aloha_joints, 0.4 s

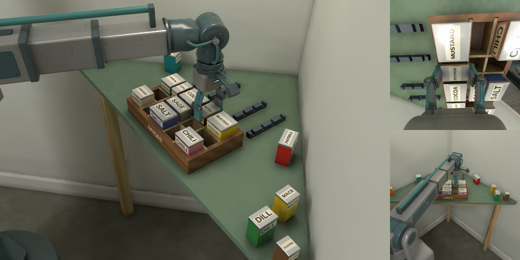R joints -21 90 118 122 0 -90 66, 705 247 75, 0 0 -100, -72 -70 0, 54. Torso joints 630. Camera 782 -543 711, -11 74 -66, 99 14 0
[-0.361, 1.575, 0.118, 0.122, 0.000, -1.574, 1.161, 0.56, 0.630]

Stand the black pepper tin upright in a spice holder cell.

[-0.361, 1.576, 0.118, 0.122, 0.000, -1.575, 1.161, 0.69, 0.630]
